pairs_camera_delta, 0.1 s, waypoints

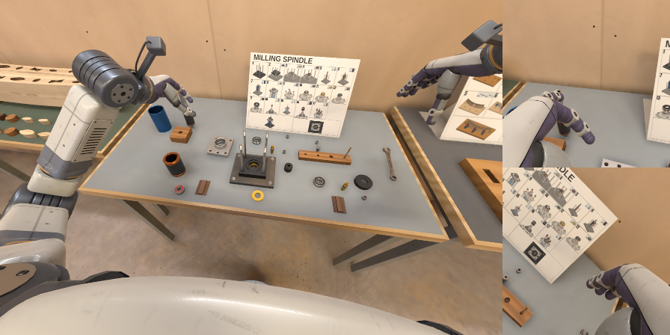R 411 -156 445, 0 61 79, -4 -79 61, 96, tips 15 -12 123, 21 106 124, 4 106 125, -13 107 122, -28 104 102. L -182 -184 525, 51 31 81, 37 77 -52, 85, tips 15 -9 124, 21 -69 126, 4 -149 106, -17 -140 101, -39 -123 85. Camera 550, 0 -61 -79

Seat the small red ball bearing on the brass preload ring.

R: position x=+0 y=+0 z=+0 rotation rx=+0.3 ry=+0.1 rz=-0.1 thumb thumb_x=+0 thumb_y=+0 thumb_z=+0 index index_x=+0 index_y=+0 index_z=+0 middle middle_x=+0 middle_y=+0 middle_z=+0 ring ring_x=+0 ring_y=+0 ring_z=+0 little little_x=+0 little_y=+0 little_z=+0 | L: position x=-35 y=+1 z=-14 rotation rx=-0.5 ry=-0.1 rz=+1.0 grip=-1 thumb thumb_x=+0 thumb_y=+0 thumb_z=+0 index index_x=-1 index_y=+0 index_z=+0 middle middle_x=+0 middle_y=+0 middle_z=+0 ring ring_x=+0 ring_y=+0 ring_z=+0 little little_x=+0 little_y=+0 little_z=+0
